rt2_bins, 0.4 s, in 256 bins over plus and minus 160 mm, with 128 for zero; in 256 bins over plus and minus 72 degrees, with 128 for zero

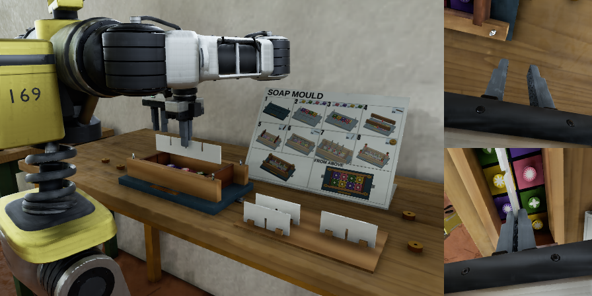R 355 61 975, 0 0 -100, 98 20 0, 3. L 412 271 972, 0 0 -100, -19 98 0, 28. Base. Camera -217 -667 1233, 67 68 -29, 71 -70 0

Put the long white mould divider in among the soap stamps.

0 128 132 125 128 128 128 255 128 128 128 128 128 128 190 128 128 128
